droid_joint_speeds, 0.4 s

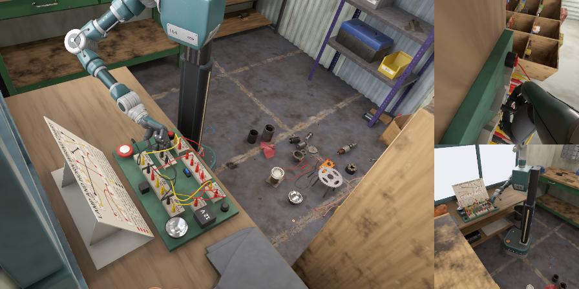R joints 43 37 -89 105 -132 6 105, 432 117 832, 74 51 -45, -56 83 0, 0, tips 17 36 105, 19 56 106, 7 45 62, -10 42 56, -22 41 51. Torso joints 736. Base. Camera 1112 546 1791, -64 -19 -74, -43 89 14

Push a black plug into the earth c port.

[-0.01, 0.01, 0.04, 0.04, 0.00, 0.04, 0.00, 1.00, 0.000, 0.000, 0.000, 0.000, 0.000, 0.000, 0.000, 0.000, 0.000, 0.000, 0.000, 0.000, 0.000, 0.000, 0.000, 0.000, 0.000, 0.000, 0.000]
